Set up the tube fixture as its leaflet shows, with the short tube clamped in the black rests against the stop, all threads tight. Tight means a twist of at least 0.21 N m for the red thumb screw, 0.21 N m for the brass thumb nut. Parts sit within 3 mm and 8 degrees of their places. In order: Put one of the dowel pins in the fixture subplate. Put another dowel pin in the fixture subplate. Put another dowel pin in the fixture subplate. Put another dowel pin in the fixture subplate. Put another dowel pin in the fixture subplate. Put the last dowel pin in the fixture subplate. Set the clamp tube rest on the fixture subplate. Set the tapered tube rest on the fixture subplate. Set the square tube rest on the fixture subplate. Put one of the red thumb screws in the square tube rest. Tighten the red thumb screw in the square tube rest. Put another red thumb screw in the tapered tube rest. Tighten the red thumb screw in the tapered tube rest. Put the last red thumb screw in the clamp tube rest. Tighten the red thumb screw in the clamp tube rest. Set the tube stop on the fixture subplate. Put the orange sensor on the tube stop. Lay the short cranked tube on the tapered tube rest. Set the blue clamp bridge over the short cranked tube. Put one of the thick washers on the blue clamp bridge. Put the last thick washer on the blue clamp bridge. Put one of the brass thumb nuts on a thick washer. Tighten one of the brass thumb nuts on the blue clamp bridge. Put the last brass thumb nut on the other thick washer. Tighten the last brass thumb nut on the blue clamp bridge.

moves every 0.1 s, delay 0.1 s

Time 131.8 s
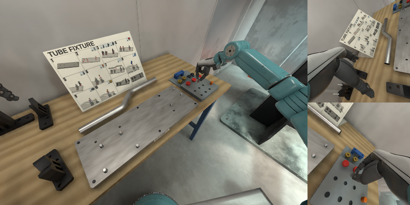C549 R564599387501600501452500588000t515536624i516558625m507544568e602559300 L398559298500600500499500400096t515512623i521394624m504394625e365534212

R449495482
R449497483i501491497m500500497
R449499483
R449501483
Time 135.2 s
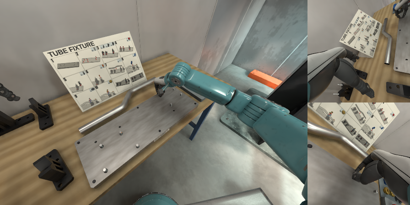C549 R509611369499600504451495587000t515536624i516558625m507545563e582572305 L398559298500600500499500400096t515512623i523394624m506394625e365534212

Rt500499500i500501500
R500498499t500498500i500501500 L498499501t500498501i501506501m500503500
R503488498t500497500i500502500 L490492504500497500500t500492501i501511501m500508500
R508475496t500497500i500502500 L480486508500493500500t500488501i500514501m500512500
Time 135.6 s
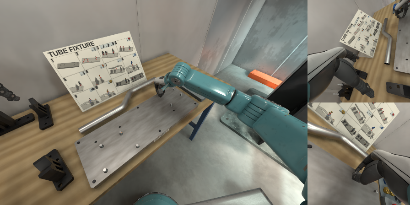C549 R509611368499600504452496588003t515535624i516561626m507545563e582571305 L397559298500600500499500400096t515511623i524399625m506396625e365534213

R520468488500501500500t500492500i500507499m500500502e522485499 L467489513500489500500t500487501i500512500m500512500
R531466482499503500500i499506500m500499507e532483494 L456496517500487500500i500511500m500512500
R537467478499503500500m499500505 L451503519500487500500i500511500m500512500
R538469477499503500500m499500506 L450507519500487501500t500497498i500510500m500512500
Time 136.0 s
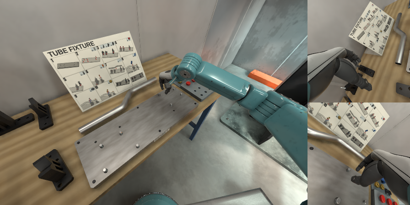C549 R517599364499600505454495589012t515528624i516566625m507544566e590566304 L385555303500600500513500401071t515497626i524413626m506409625e365535216

R538470477498503500500m499501504 L451511519500487501500t500493499i500505500m500505500
R539470477498503499500m500500502 L451513519500487501500t500490500i500503500m500505500
R540470476498503499500m500500502 L452516519500487501500t499500500m500501500
R540471476m500500502 L452518519501487501500t500491500i500506499m500507499
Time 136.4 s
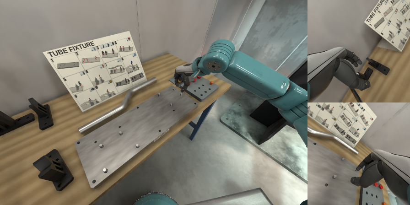C549 R535584352499600503458497591014t515526624i515568626m506544571e609558295 L361560313501600500534499406053t515489625i524422626m506420625e364538223

R540471476498502500500 L453521518501487501500t500499500i500501500m500502500
R540472476498503500500m500500502 L455525517500486501500t500496500i500499500
R541472476499503500500 L459531516500486501500t500493499i500501500m500503500
R541473475499503500500 L464535515500487501500t500497500i500499500m500499500
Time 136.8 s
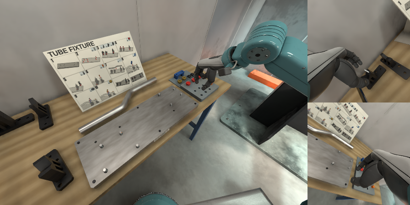C549 R550573343499600502461498592014t515526624i515568626m506544573e619551285 L343568319501600500550499413048t515486625i524424625m506423625e365541230

R541474475498503500500 L475539510500490501500t500499500
R541476476498503500500 L487541505501493501500i500498500
R536483479 L495537502501496502500
R528490482499502500500 L499530500
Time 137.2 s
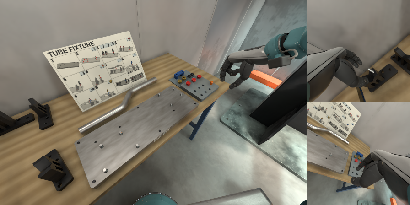C549 R567562332500600501466499594014t515526624i515568626m506544574e630539267 L333584324501600500562499422046t515483624i524423625m506422625e366546235

R516496490 L500517500
L500506500
hold
hold
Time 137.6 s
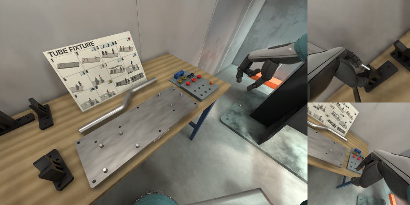C549 R575560327500600500467500594014t515526624i515568626m506544574e633533255 L332592324499600500563500422046t515483624i524423625m506422625e366548235

L500509500500499499500e500499500
L501519501t500497500i500503500m500503500
L501523501t500495500i500505500m500505500
L500522500t500495500i500505500
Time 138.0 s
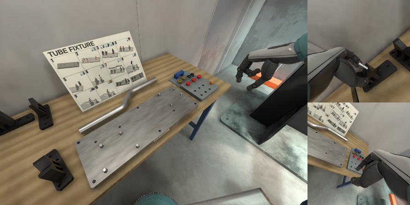C549 R575560327500600500467500594014t515526624i515568626m506544574e633533256 L333597324500600500564500423044t515482625i524424625m506424625e366549235

L500514499t500495500i500505500m501505500
Lt500496500i500505500m501505500
Lt500496500i500505500m500505500
Lt500496500i500505500m500505500
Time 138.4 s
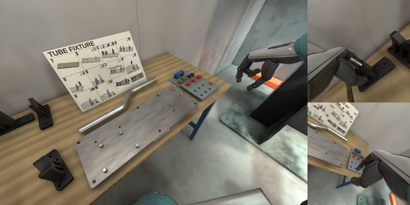C549 R575560327500600500467500594014t515526624i515568626m506544574e633533256 L333602324500600500564500423033t515477625i524430625m507429625e366550235

Lt500495500i500499500m499500500
L500500500t500492498i499504499m500503499
Lt501484496i499508498m500507497
Lt502478493i499512497m500511496
L500498500
L500486500500502500500t502478493i498512497m499511496
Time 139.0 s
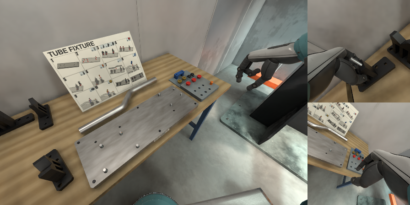C549 R575560327500600500467500594014t515526624i515568626m506544574e633533256 L332602324500600500564500423027t515474624i524432625m507432625e366550235

L502471501500504500500
L506454502500507500500
L512445502500510500500
R501500500 L520445503500511500500
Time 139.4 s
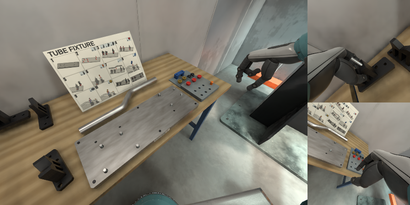C549 R575559327500600500467500594014t515526624i515568626m506544574e633533256 L334592324500600500559499419027t515474624i523432626m506432625e366547234

L527450505500511500500
L534456507500511500500
L539460507500511500500
L543465507500511500500
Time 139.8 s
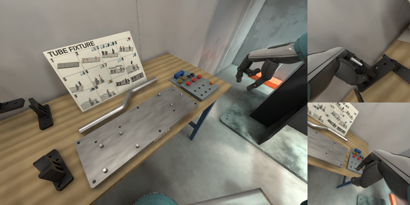C549 R575559327500600500467500594014t515526624i515568626m506544574e633533256 L345571326500600500545500411027t515474624i523432626m506432625e366544236

L546470508500511500500e502492512
L549475509500511499500
L551478510500511499500
L551481510500511500500
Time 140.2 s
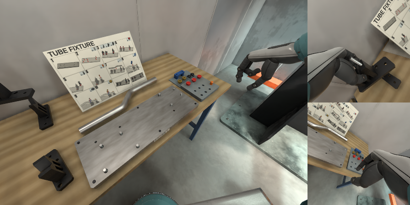C549 R575559327500600500467500594014t515526624i515568626m506544574e633533256 L364559330500600500530500405027t515474624i523432626m506432625e367541241

L552483509500511500500
L553486509500512499500
L553489510500512499500
L553491510500511500500
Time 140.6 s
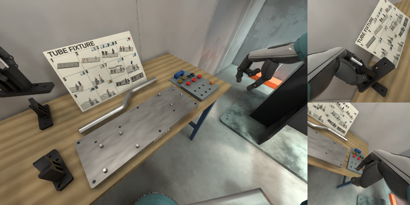C549 R575559327500600500467500594014t515526624i515568626m506544574e633533256 L387552333500600500513500401027t515474624i523432626m506432625e370541250

L553493510500511500500
L554495509500511500500e514497526
L554496509500511500500e515496525
L554497510500511500500
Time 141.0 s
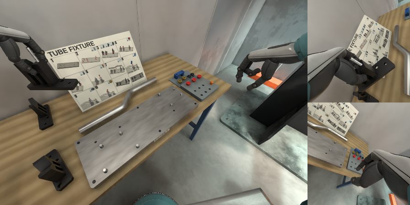C549 R575559327500600500467500594014t515526624i515568626m506544574e633533256 L413550338500600500495500400027t515474624i523432626m506432625e377540264

L553499510500511499500
L553501510500511499500
L553502510500511500500t501479493i499513496
L553503509500511500500
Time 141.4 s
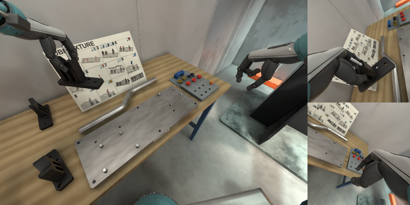C549 R575560327500600500467500594014t515526624i515568626m506544574e633533256 L433551342500600499480499402027t515474624i523432626m506432625e385540274

L554505509500511500500
L553506509501511499500
L553507509501511499500
L552510509500511500500e531500519
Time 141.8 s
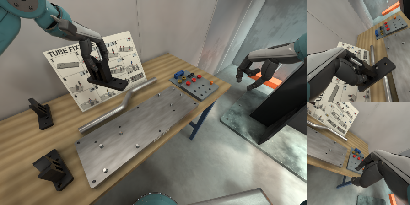C549 R575560327500600500467500594014t515526624i515568626m506544574e633533256 L456553346500600499464499407027t515474624i524433625m506432625e397541284

L552511510500511500500e533499518
L551512510501511500500
L551515509501511500500
L550518508500511499500
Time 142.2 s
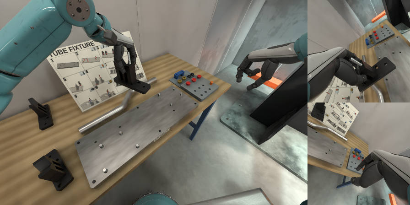C549 R575560327500600500467500594014t515526624i515568626m506544574e633533256 L478559350499600499449499414027t514474624i524433625m506432625e412541292

L548520508500511499500
L546524508501511500500
L544528508501511500500
L540533507500511500500e532511502
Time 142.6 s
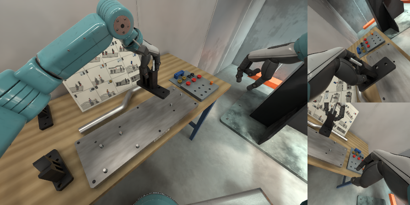C549 R575560327500600500467500594014t515526624i515568626m506544574e633533256 L500569353499600499436499423027t514474624i524433625m506432625e428545297

L534538506500511500500e525507500
L522537504501509499500e513502500
L510531502501507499500e504500500
L502517501
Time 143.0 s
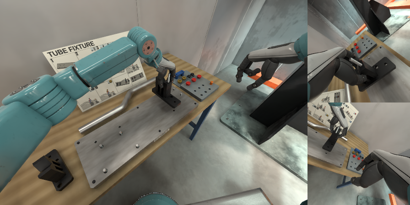C549 R575560327500600500467500594014t515526624i515568626m506544574e633533256 L514586356499600499424499435027t514474624i524433625m506432625e439548297

L500505500
hold
hold
hold
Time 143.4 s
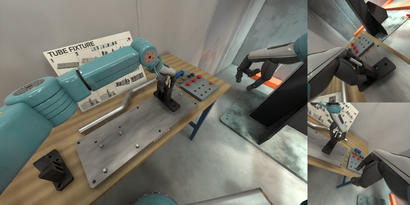C549 R575560327500600500467500594014t515526624i515568626m506544574e633533256 L515590356500600500423499437027t514474624i524433625m506432625e439549297

hold
L500498500500499500500e498497500
L499499500500498499500e496494501
L499505500e496494501
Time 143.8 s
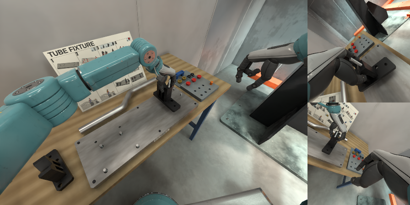C549 R575560327500600500467500594014t515526624i515568626m506544574e633533256 L515590356500600500423500436027t514474624i524433625m506432625e439548297

L499510500e498495501
L500513500t503478494e499497500
L500511500
L500506500
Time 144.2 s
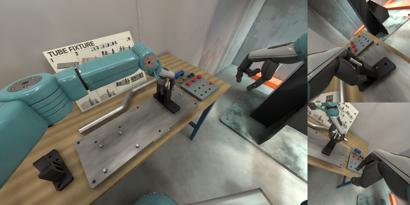C549 R575560327500600500467500594014t515526624i515568626m506544574e633533256 L515595356500600500424500435027t514474624i524433625m506432625e438547297

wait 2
L499502500t502483496i499509498m500508498
Lt501494499i500503499m500503499
L499501500t500501500i500499500m500499500
L500499500t500501500i500499500m500499500
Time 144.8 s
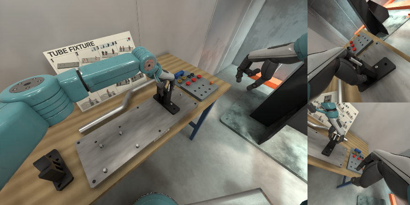C549 R575560327500600500467500594014t515526624i515568626m506544574e633533256 L515596356501600500424500435028t515475625i524432625m507432625e438547298

L500486500t500502500i500498500m500498500
L500471500t500500499i499500500m500500499
L500461499500498500500t500501500i500499500m500499500e499475502
L499458499500494500500t500502500m499500500e498468501
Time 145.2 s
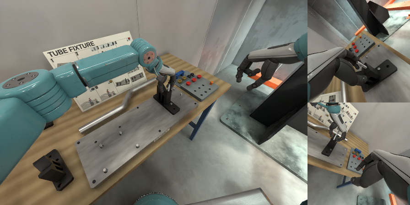C549 R575560327500600500467500594014t515526624i515568626m506544574e633533256 L515588356501600500424500435031t515476624i524431625m507430625e438544298

L496459499500488500500t500501500
L492462499500483500500m500499500
L485466498500481500500m501500500
L479470498500481500500
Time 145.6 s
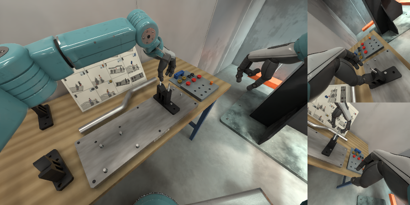C549 R575560327500600500467500594014t515526624i515568626m506544574e633533256 L512571356501600500438501421033t515477624i524430625m506430625e436532298

L474475497500481500500
L470479497500481501500
L466484496499481501500e480482493
L464489496499480500500
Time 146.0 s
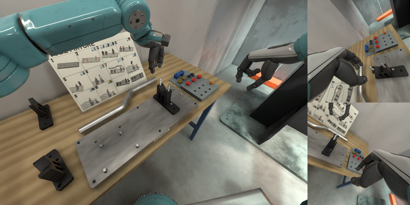C549 R575560327499600500467500594014t515526624i515568626m506544574e633533256 L498560354500600500466500406033t515477624i524430625m507430625e427522295

L464492496500480500500
L464495496500481500500
L463497496500481500500
L462499495499481501500
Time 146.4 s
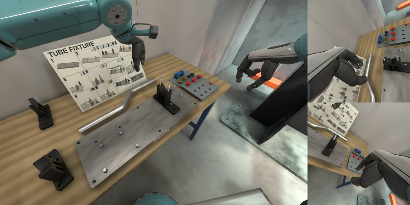C549 R575560327499600500467500594014t515526624i515568626m506544574e633533256 L485557353501600501492501400033t515477624i524430625m507430625e419519293

L463501495499481501500e483494492
L463502496500481500500e483494492
L463503496500481500500
L463504496500480500500
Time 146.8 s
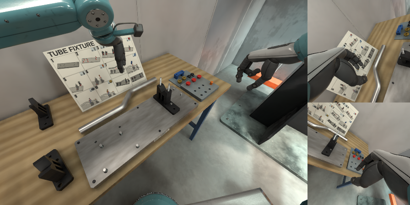C549 R575560327499600500467500594014t515526624i515568626m506544574e633533256 L466558351501600501524501403033t515477624i524430625m507430625e409517288

L463505496499480501500e487498492
L464506496499481501500e488496492
L464506496500481500500e488497492
L463507495500481500500
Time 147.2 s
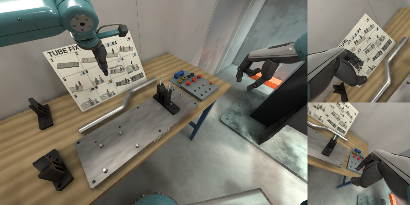C549 R575559327499600500467500594014t515526624i515568626m506544574e633533256 L450560349500600501551500414033t515477624i524430625m507430625e403516284

L463508495500481500500
L464508496500481501500
L464509496499480501500
L464509496499480500500
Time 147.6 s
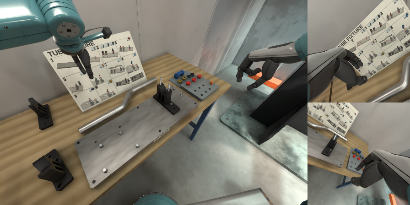C549 R575559327499600500467500594014t515526624i515568626m506544574e633533256 L434564347500600500574500432033t515477624i524430625m507430625e397518282

L464510496500481500500e491502494
L464511496500481501500
L465510496500481500500
L465512496500481500500
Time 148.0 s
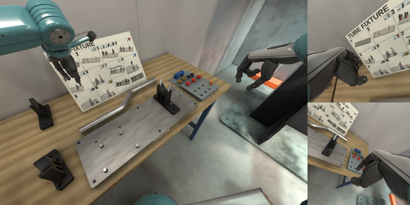C549 R575560327500600500467500594014t515526624i515568626m506544574e633533256 L421568346500600500588500453033t515477624i524430625m507430625e394520280

L465511496500481500500
L464512496500480501500
L465512496500480501500
L465512496500481500500
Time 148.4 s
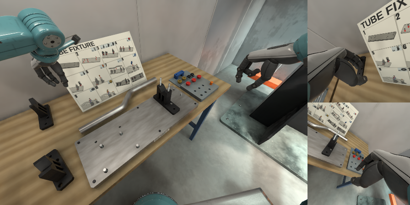C549 R575560327500600500467500594014t515526624i515568626m506544574e633533256 L405573345500600500598500481033t515477624i524430625m507430625e391524278

L465512496500481500500e496506498
L465513496500481500500e498505500
L466514496500481501500e499508501
L466514496500481500500e500508502
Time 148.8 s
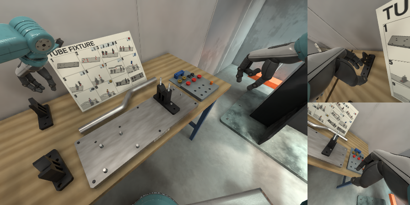C549 R575559327500600500467500594014t515526624i515568626m506544574e633533256 L390578343500600500600500510033t515477624i524430625m507430625e389527277

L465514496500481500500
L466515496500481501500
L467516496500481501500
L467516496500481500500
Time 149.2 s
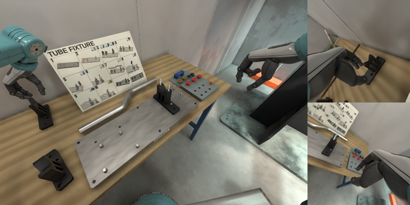C549 R575559327500600500467500594014t515526624i515568626m506544574e633533256 L375585341500600500593500538033t515477624i524430625m507430625e390531278

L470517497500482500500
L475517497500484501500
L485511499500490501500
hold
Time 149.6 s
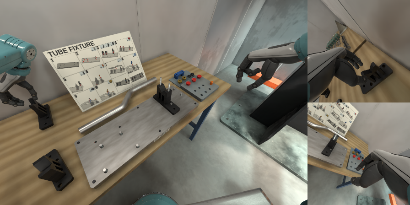C549 R575559327500600500467500594014t515526624i515568626m506544574e633533256 L363592340500600500580500560033t515477624i524430625m507430625e395537283

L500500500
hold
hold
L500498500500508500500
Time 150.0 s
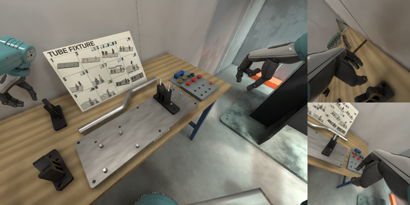C549 R575559327500600500467500594014t515526624i515568626m506544574e633533256 L363592340500600500579500561033t515477624i524430625m507430625e396537284

L501497500500516500500
L502497500501519500500
L502498500500519500500e482492481
L503498500500519500500
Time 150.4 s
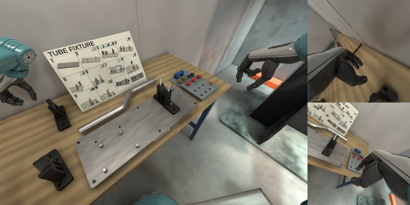C549 R575559327500600500467500594014t515526624i515568626m506544574e633533256 L363591340499600500591500542033t515477624i524430625m507430625e390536279

L503498499500519500500
L503498499500519500500
L503498500500519499500
L503499500500519499500
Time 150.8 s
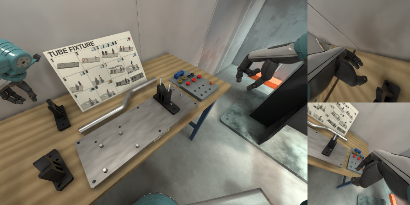C549 R575560327500600500467500594014t515526624i515568626m506544574e633533256 L365590340499600500599501514033t515477624i524430625m507430625e383533272

L503499500500518500500
L503499500500518500500e490495484
L503499499500519500500
L504499499500519500500
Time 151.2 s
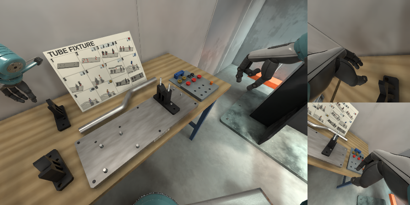C549 R575560327500600500467500594014t515526624i515568626m506544574e633533256 L366590340500600500599500486033t515477624i524430625m507430625e378532265

L504499500500519500500
L503499500500519499500
L503500500500519499500
L503500499500518500500
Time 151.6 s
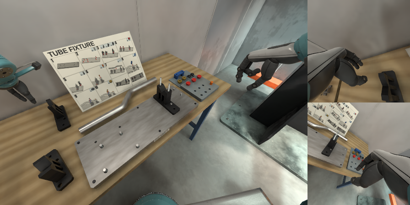C549 R575560327500600500467500594014t515526624i515568626m506544574e633533256 L367589339500600500591500458033t515477624i524430625m507430625e374532259

L503500499500518500500
L503500500500519500500
L504500500500519500500
L504500500500519499500e495499487
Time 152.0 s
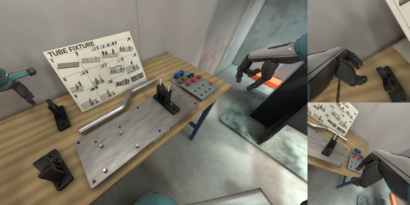C549 R575560327500600500467500594014t515526624i515568626m506544574e633533256 L369590339499600500576501435033t515477624i524430625m507430625e371533253

L504500499500519499500e496497489
L503500499500518500500e496501489
L503500500500518500500
L503500500500519500500
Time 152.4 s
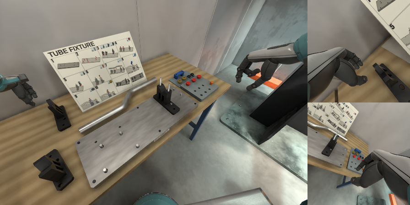C549 R575560327500600500467500594014t515526624i515568626m506544574e633533256 L371590339499600500555500416033t515477624i524430625m507430625e369533248

L503500500501519500500
L503500499500519499500
L503500499500519499500
L503501500500519500500
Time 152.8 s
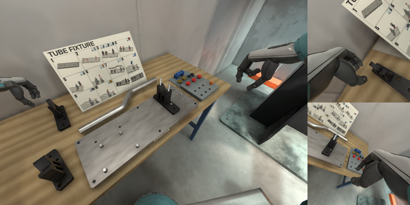C549 R575560327500600500467500594014t515526624i515568626m506544574e633533256 L372589339500600500529500404033t515477624i524430625m507430625e368534244

L503501500500519500500
L503500500500519500500
L504500499500519500500
L504501499500519500500
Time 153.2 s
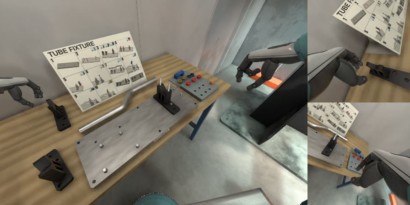C549 R575560327500600500467500594014t515526624i515568626m506544574e633533256 L373590339500600500501500400033t515477624i524430625m507430625e367535243

L503501500500519500500e501500503
L503502500500519500500
L503501500500519500500
L503501500500519500500
